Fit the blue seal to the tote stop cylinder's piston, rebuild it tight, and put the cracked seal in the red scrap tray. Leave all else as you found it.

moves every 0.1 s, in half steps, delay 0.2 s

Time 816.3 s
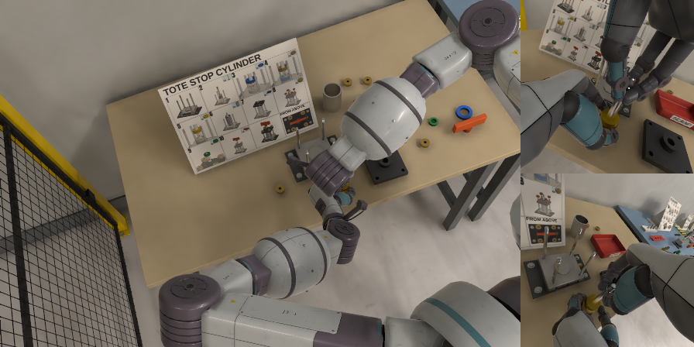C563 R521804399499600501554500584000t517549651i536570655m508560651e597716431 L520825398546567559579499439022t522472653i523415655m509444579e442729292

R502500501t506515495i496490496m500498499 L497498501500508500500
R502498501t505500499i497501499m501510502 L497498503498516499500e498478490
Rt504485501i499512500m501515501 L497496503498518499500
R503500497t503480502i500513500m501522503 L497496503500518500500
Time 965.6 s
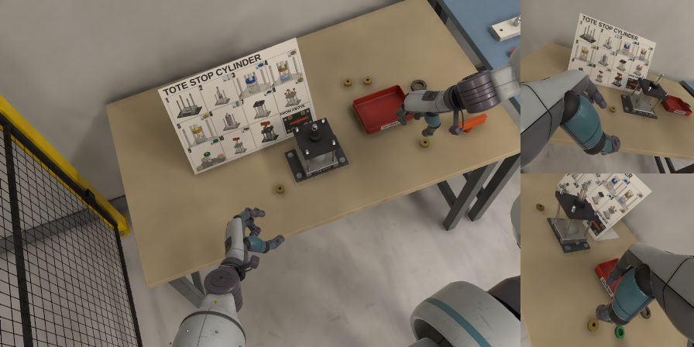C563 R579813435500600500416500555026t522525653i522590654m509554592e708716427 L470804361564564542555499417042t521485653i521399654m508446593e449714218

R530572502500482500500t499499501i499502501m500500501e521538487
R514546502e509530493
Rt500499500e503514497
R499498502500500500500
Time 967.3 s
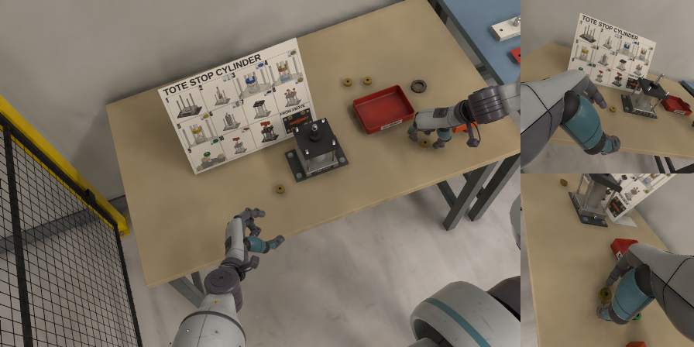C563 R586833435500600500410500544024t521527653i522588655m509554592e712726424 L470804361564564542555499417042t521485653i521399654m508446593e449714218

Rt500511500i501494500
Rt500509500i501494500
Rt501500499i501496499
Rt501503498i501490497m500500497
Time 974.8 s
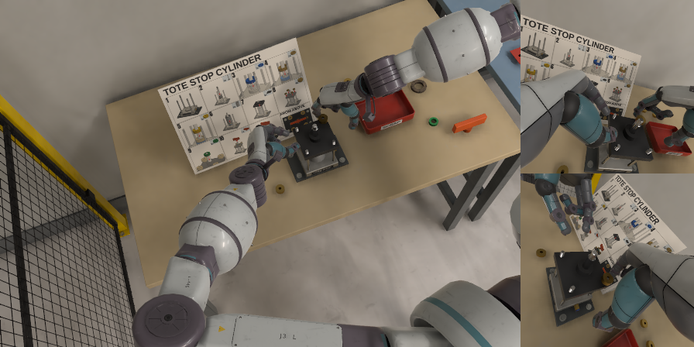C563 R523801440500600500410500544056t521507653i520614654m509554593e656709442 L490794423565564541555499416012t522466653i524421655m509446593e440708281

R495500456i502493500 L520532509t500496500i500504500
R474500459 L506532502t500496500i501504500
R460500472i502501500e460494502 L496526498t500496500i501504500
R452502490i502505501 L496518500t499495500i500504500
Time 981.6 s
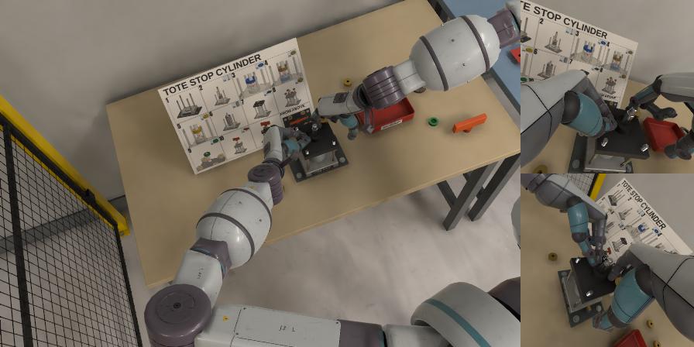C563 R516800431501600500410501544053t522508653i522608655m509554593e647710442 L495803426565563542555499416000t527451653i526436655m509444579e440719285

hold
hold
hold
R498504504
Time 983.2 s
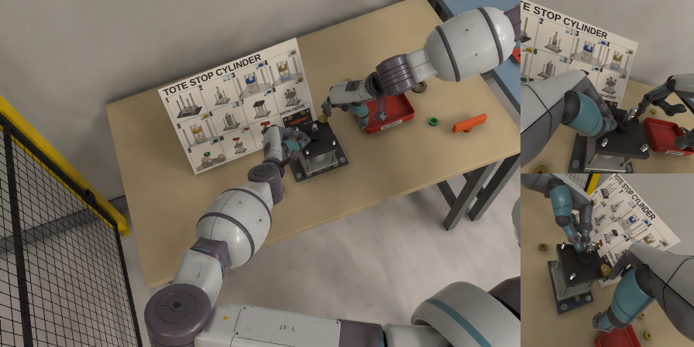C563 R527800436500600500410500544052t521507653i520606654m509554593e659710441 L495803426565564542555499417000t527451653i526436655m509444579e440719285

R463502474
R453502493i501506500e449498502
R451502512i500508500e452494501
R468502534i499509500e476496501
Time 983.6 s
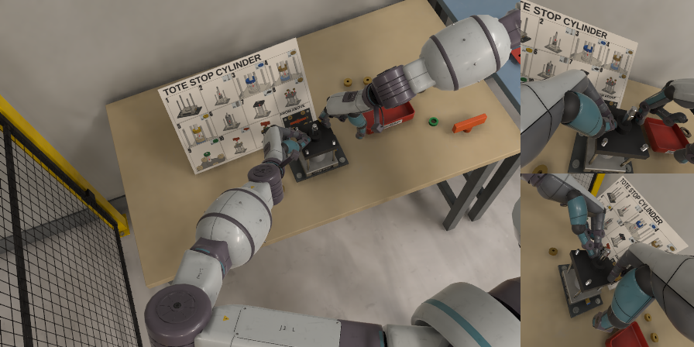C563 R519801431500600500410500544051t522508653i523603655m509554593e652711442 L495803426565564542555499417000t527451653i526436655m509444579e440719285

R496502550i499507500e504498500
R521504544i499501500e524498499
R535500530e538498499
R543502512i500495500e546500498
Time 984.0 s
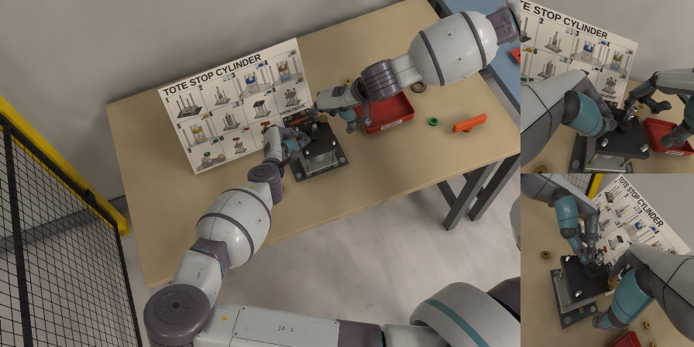C563 R518801439501600500410501544055t522508653i522613655m509554593e651710442 L495803426565563542555499417000t527451653i526436655m509444579e440719284

R545502495i500493500e549500497
R527502472i501494500e527502498
R501502457i501496500e496502500
R478504460i501500501e475502502
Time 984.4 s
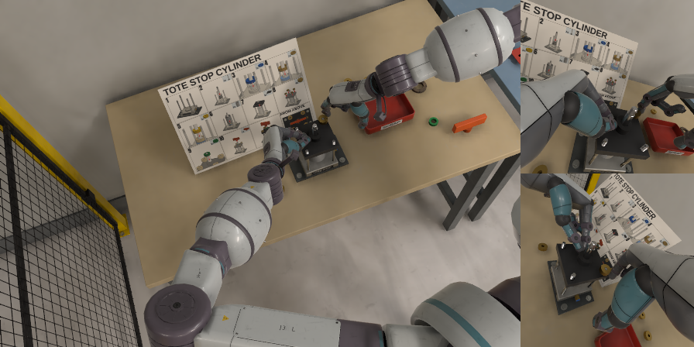C563 R527801438500600500410500544053t521507653i521608654m509554593e659710441 L495803426565564542555499417000t527451653i526436655m509444579e440719284

R462502473e462500503
R450502490i500505500e451498503
R446498505i500507500e447498501
R461498510i499507499e465498500
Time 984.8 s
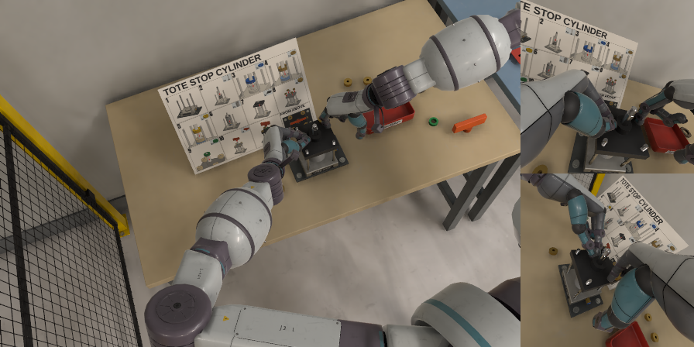C563 R519801431500600500410500544051t522507653i522605655m509554593e652711442 L495803426565564542555499417000t527451653i526436655m509444579e440719285

R485502504e485502500
Ri499500500
Ri500498500
hold
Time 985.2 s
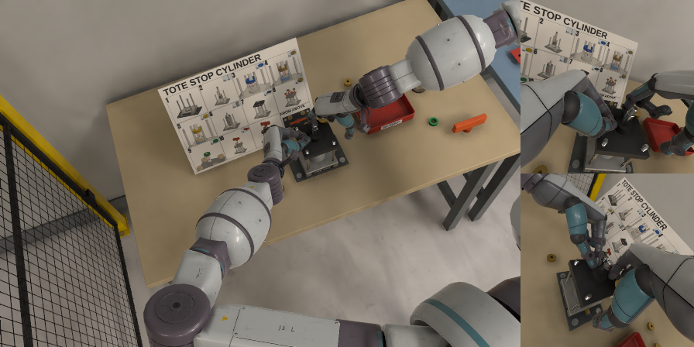C563 R516801432501600500410501544054t522508653i521610654m509554593e647711442 L495803426565564542555499417000t527451653i526436655m509444579e440719285

hold
R499494502 L499496502
R499486502 L496478498
R499476502 L487462495
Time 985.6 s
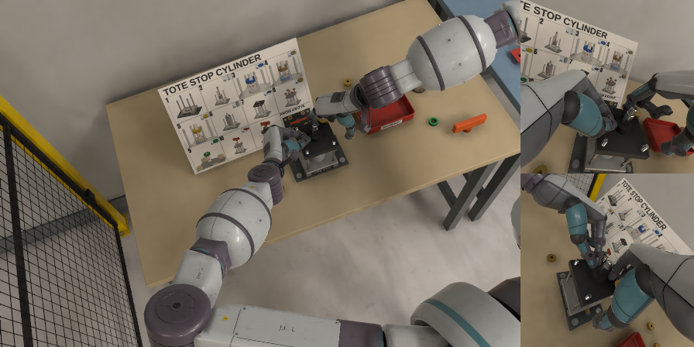C563 R516800432500600500410500544053t522508653i521608655m509554593e647710442 L495803426565564542555499417000t526451653i526436655m509444579e440718285

R500472500 L475454483
R501480498 L455460463
L440474446
L442492427
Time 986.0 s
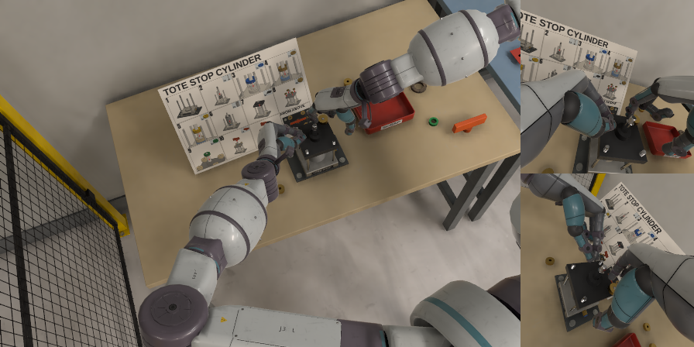C563 R516795432500600500410500544053t521508653i521608655m509554593e648708442 L489794422564564542555500417000t525451653i525436655m509444579e440710279

L455506411
L466516401
L475520396
L477522395
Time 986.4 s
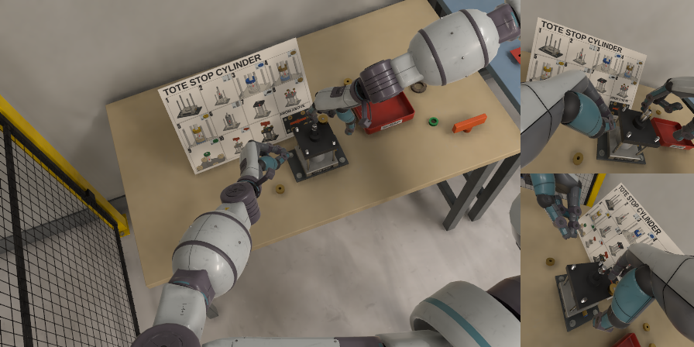C563 R515795432500600500410500544053t521508653i521608655m509554593e648708442 L479794404564564543556500417000t525451653i525436655m509444579e440708259

R500500500 L477524397
L476524403
L478522408
L482518425
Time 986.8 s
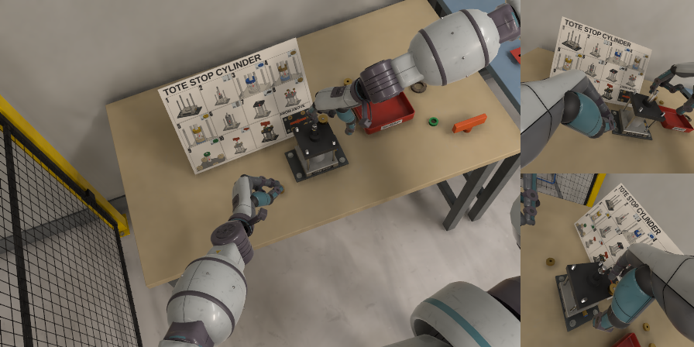C563 R515795432500600500410500544053t521508653i521608655m509554593e648708442 L474799379564564543556500417000t525451653i525436655m509444579e443710238

L489514445
L492510457
L490510461
L489510460e514500462
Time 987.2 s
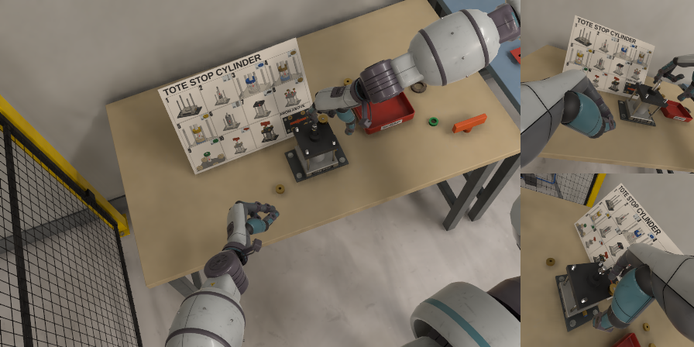C563 R516795432500600500410500544053t521508653i521608655m509554593e648708442 L472802368564564543556500417000t525451653i525436655m509444579e447711225

L492508468e512506472
Re498494499 Le505500489
hold
hold
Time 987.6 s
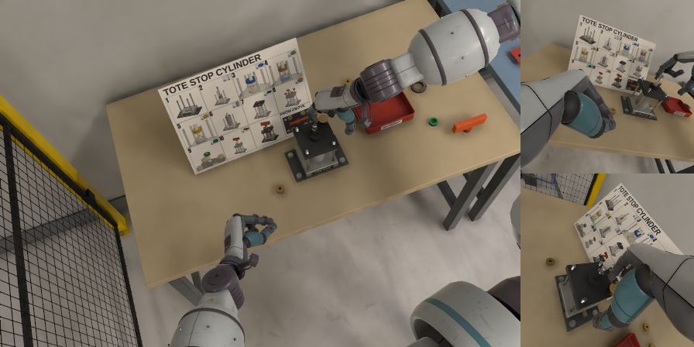C563 R516795432500600500410500544053t522508653i521608655m509554593e648708442 L470803362564564542555499417000t525451653i525436655m509444579e449712219

hold
hold
hold
R501496498
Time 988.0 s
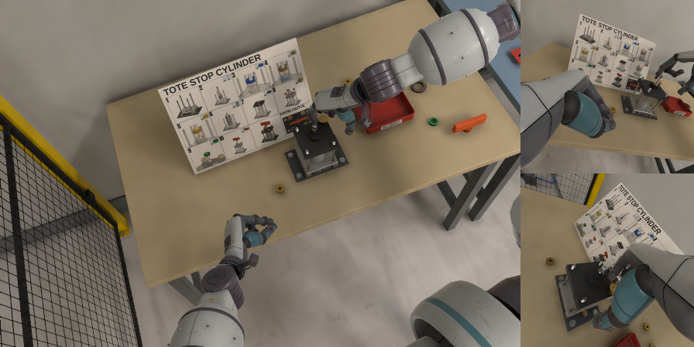C563 R516795432500600500410500544053t522508653i521608655m509554593e648707442 L470803362564564542555499417000t525451653i525436655m509444579e449711220

R501496498
hold
hold
R493460495t500502500i500497500
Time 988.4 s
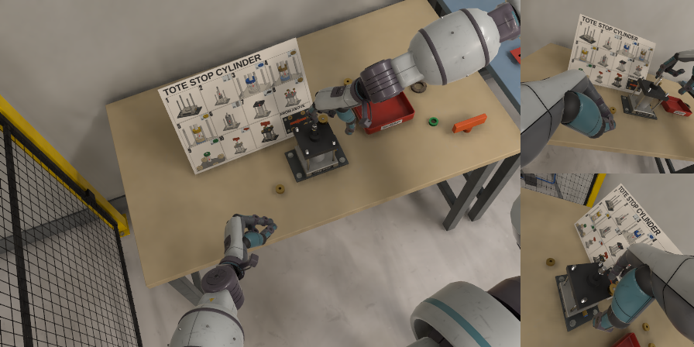C563 R516795432500600500410500544053t522508653i521608655m509554593e648707442 L470803362564564542555499417000t525451653i525436655m509444579e449711220

R483422488t500505500i500493500e492456494
R461416475t500509500i500490500e471448492
R442446458t500511500i500490500e442466493
R423486450t500511500i501490500e418490493
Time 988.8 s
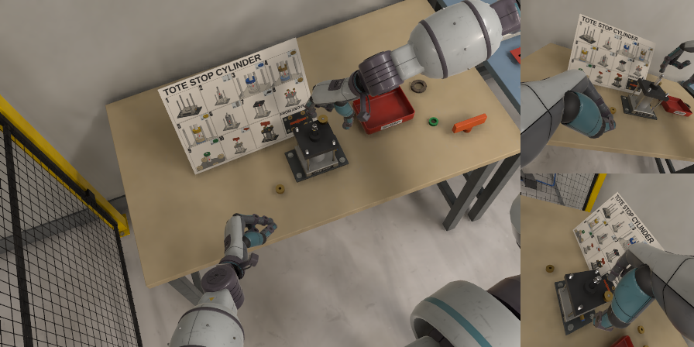C563 R512782429500600500410500544045t522512653i521601655m509554593e646700441 L470803362564564542555499417000t525451653i525436655m509444579e449711220

R419528450t500510500i500495500e409512494
R423552452t500502500i500496500e412526493
R431562453t500502500e417536491
R439570454i500498500e421550490
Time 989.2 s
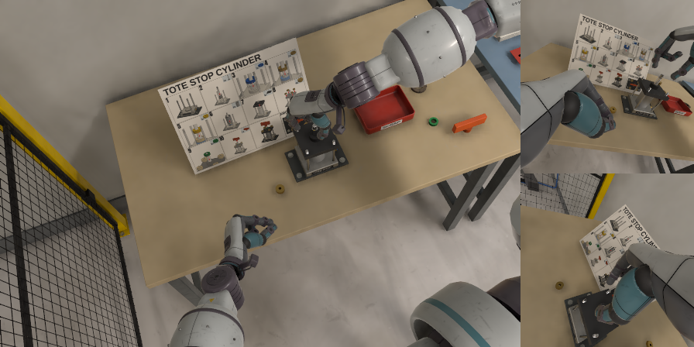C563 R494787417501600500410501544029t521523654i522592655m509554593e627701439 L470803362564564542555499417000t525451653i525436655m509444579e449711220

R444578459t500505499i501494499m500500498e427556488
R447586462t500502500i500499500m499500500e432560486
R449586467t500504500i500497500e440558483
R458598471499500502500t500499500i500502500m500500501e446566484
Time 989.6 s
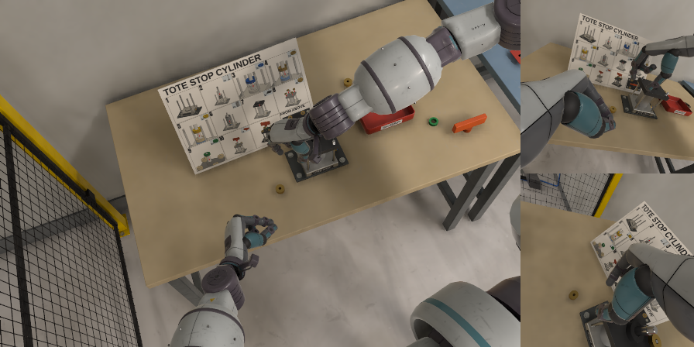C563 R483801409501600500410501544024t522526653i522588654m509554592e610711436 L470803362564564542555499417000t525451653i525436655m509444579e449711220

R466596477t500499500i500502500e457566484
R478592484e469566487
R486574492e481554490
R497548497e493534495
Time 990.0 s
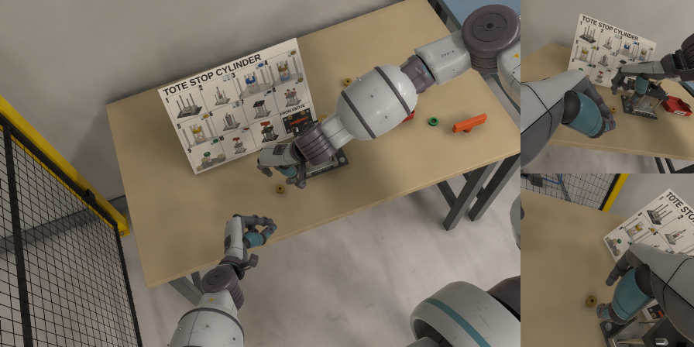C563 R475821404501600499410501544025t521526653i522590654m509554593e600725432 L470803362564564542555499417000t525451653i525436655m509444579e449711220

R500518500
hold
hold
hold
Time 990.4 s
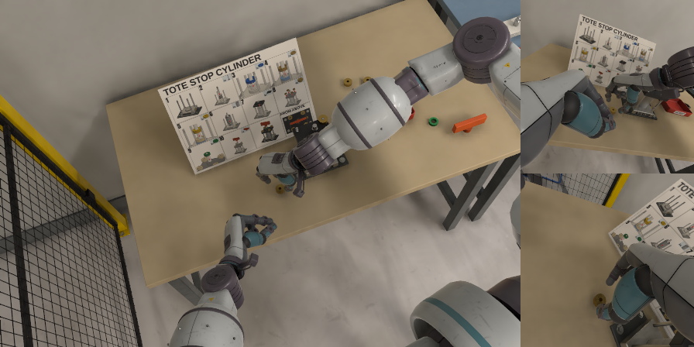C563 R475827403500600499410501544026t521526653i522590654m509554593e599729431 L470803362564564542555499417000t525451653i525436655m509444579e449711220

hold
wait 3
R504514502
R508528501
R508532501
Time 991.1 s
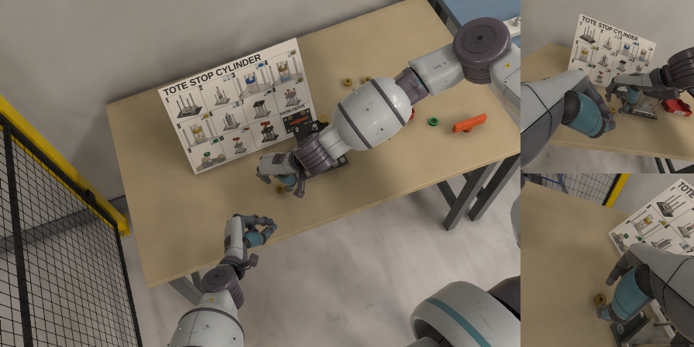C563 R475827404500600499410500544026t521526653i522590654m509554593e599730431 L470803362564564542555499417000t525451653i525436655m509444579e449711220

R502524501 L500500500
R500514500
hold
hold
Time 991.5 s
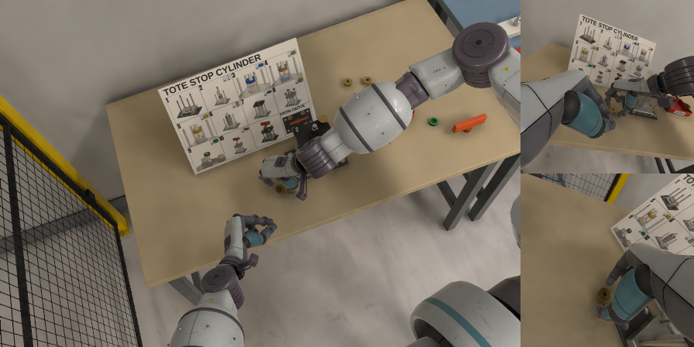C563 R476833404500600499410501544026t521526653i522590654m509554593e599734431 L470803362564564542555499417000t525451653i525436655m509444579e449711220

hold
Rt500502500i500499500
R500502500t500505500i500496500
Rt500509500i501493500
Rt500510500i501490500
Rt500511500i501489500
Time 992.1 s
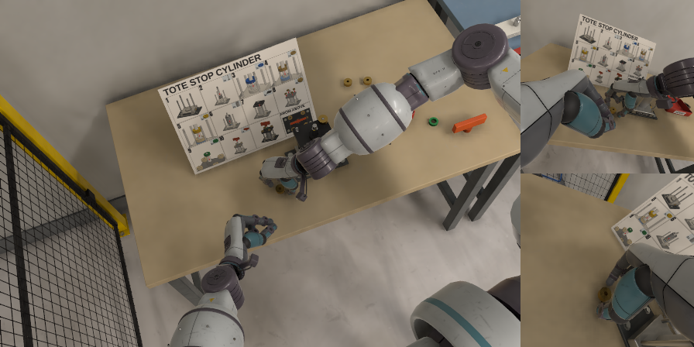C563 R476834404500600499410500544021t522529653i522588654m509554593e599734431 L470803362564564542555499417000t525451653i525436655m509444579e449711220

Rt500509500i501490500
Rt500501499i500498499
R500500500t501505498i501495498m500500497
R500496500t501510496i501491496m500499496e497490501
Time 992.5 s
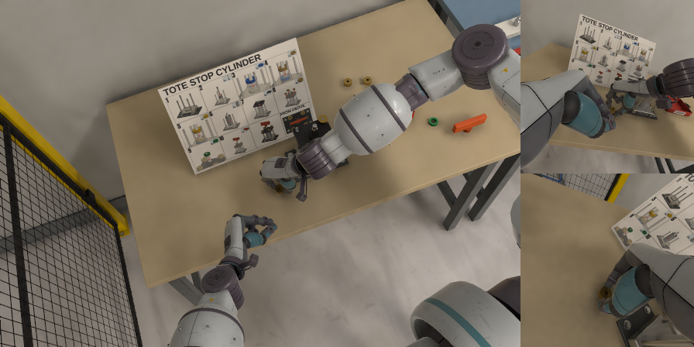C563 R476833404500600499410500544009t521537654i523580655m509554593e599734431 L470803362564564542555499417000t525451653i525436655m509444579e449711220

R500488500i501491498m500500496
R500484500t501511497i502490497m500500496
R502484501m500500496
R502482501m500500496
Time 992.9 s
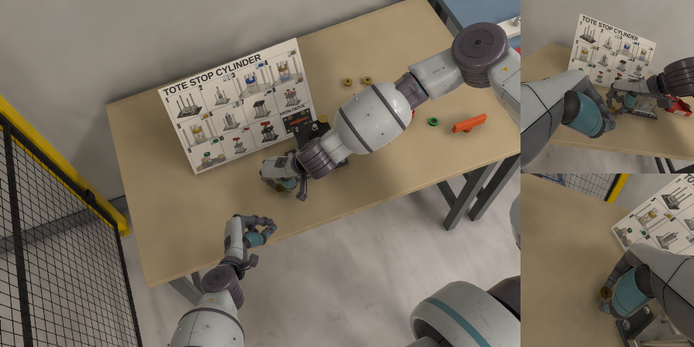C563 R476832404500600499410500544008t522538652i523580654m509554588e599732431 L470803362564564542555499417000t525451653i525436655m509444579e449711220

R502478501m500500496
R502472501
R504464502m500500496e505472504
R508452506e510462507
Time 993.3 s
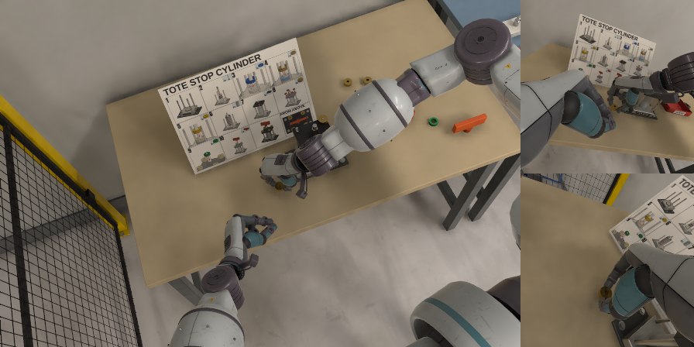C563 R476828404500600499410500544008t522538653i524579654m509554583e601730432 L470803362564564542555499417000t525451653i525436655m509444579e449711220

R513438510e520456509
R524422515m500502498e533446514
R535414519e543438516
R547416527e556442517
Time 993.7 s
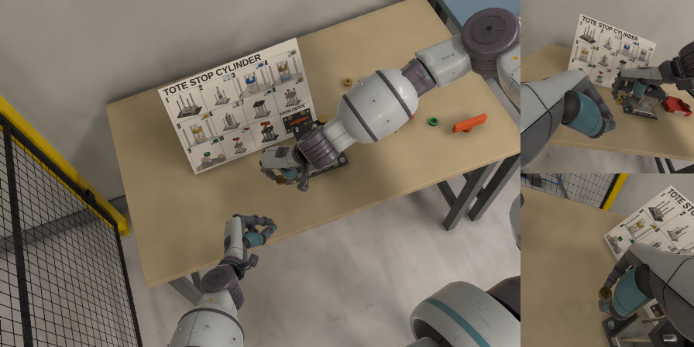C563 R479814406500600500410500544008t522538653i524579654m509555579e605720434 L470803362564564542555499417000t525451653i525436655m509444579e449711220

R554418532e569440516
R561430535e570452515
R561444535e573460513
R551480528e554484510
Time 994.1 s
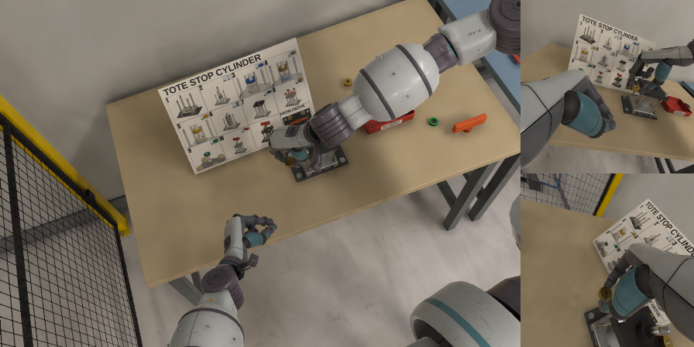C563 R490797412499600500410500544009t522538653i524579654m509556578e619708438 L470803362564564542555499417000t525451653i525436655m509444579e449711220

R535504519e536498507
R518514510
hold
hold
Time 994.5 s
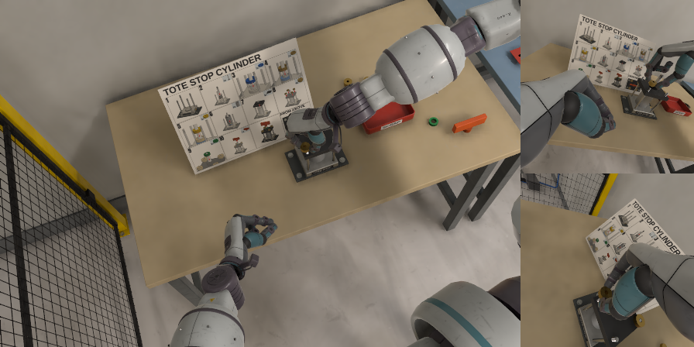C563 R498795417500600499410500544009t522538653i524579654m509556578e628707440 L470803362564564542555499417000t525451653i525436655m509444579e449711220

hold
R501502498
R501504498
R501508498
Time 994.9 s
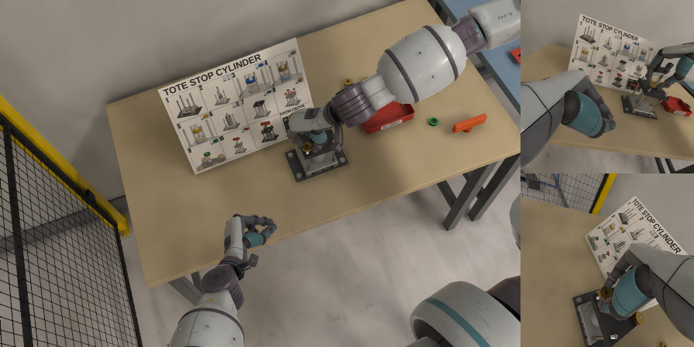C563 R498795417500600499410500544009t522538653i524579654m509556578e628707440 L470803362564564542555499417000t525451653i525436655m509444579e449711220

R498510499
R498510499
R500508500
hold
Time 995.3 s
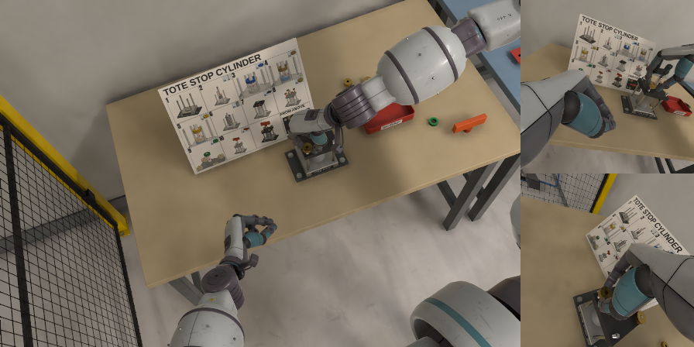C563 R498797416500600499410500544009t522538653i524579654m509556578e627708440 L470803362564564542555499417000t525451653i525436655m509444579e449711220

hold
hold
R500508500
R500514500
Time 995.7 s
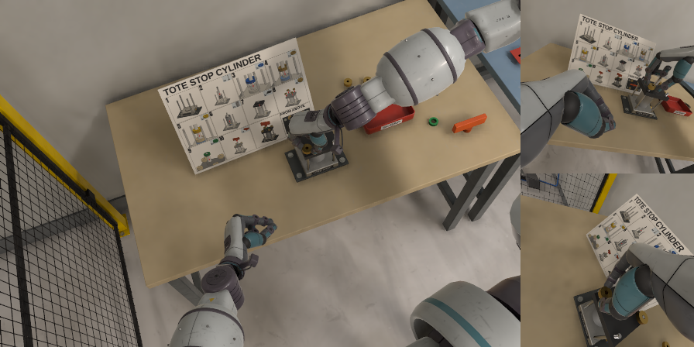C563 R498798416500600499410500544009t522538653i524580654m509556578e627708440 L470803362564564542555499417000t525451653i525436655m509444579e449711220

R500512500
hold
hold
hold
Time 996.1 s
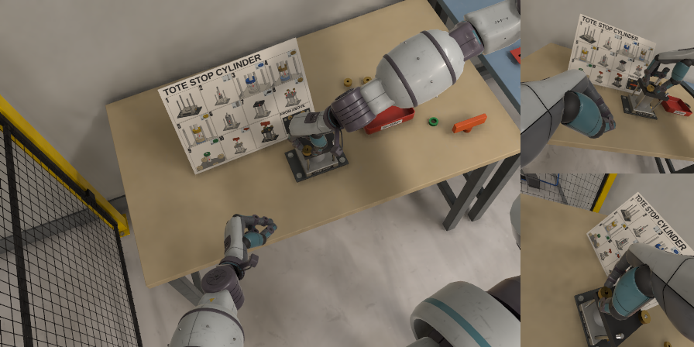C563 R498800417500600499410500544009t522538653i524580654m509556578e627710440 L470803362564564542555499417000t525451653i525436655m509444579e449711220

hold
Rt501507498i500492498
R500502500t500502500i500497500
Rt500499500i500501500
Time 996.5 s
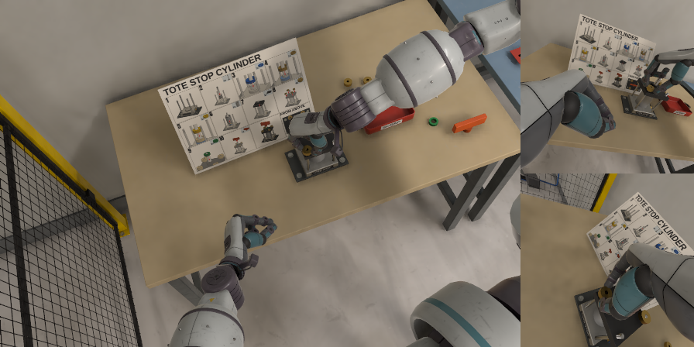C563 R498800416500600499410500544009t522538653i524580654m509556578e627710440 L470803362564564542555499417000t525451653i525436655m509444579e449711220

R499500497
R491500485t500499500
R486502472i500501500e478496495
R498504464t500497500i500503500
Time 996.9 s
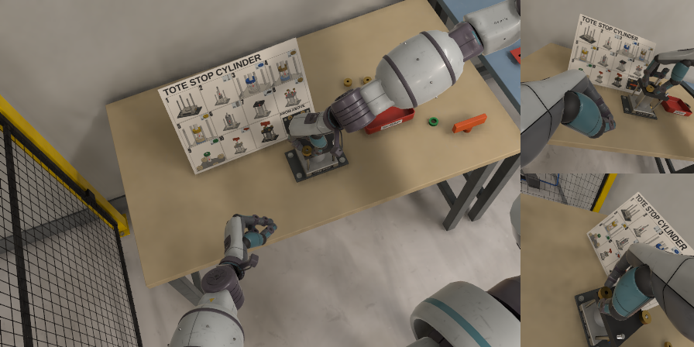C563 R497800414500600499410500544012t522536653i524581654m509556578e626710440 L470803362564564542555499417000t525451653i525436655m509444579e449711220

R516504468t500492500i499507500m500499504
R532506492t500488500i499511500m500498508
R540500519t500487500i499513500m500498509
R544500530t500488500i499513500m500500509e549492508
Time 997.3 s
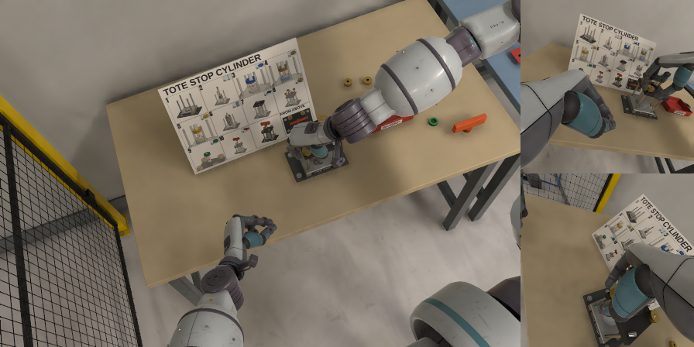C563 R500801410500600500410500544022t522529653i523588654m509555583e626711440 L470803362564564542555499417000t525451653i525436655m509444579e449711220

R548502529t500488500i498511500e550490506
R556500515t500488500i497506499m500501504e554494506
R557498494t500490500i498502500m500500502e550496504
R538500473i500498500e519500502
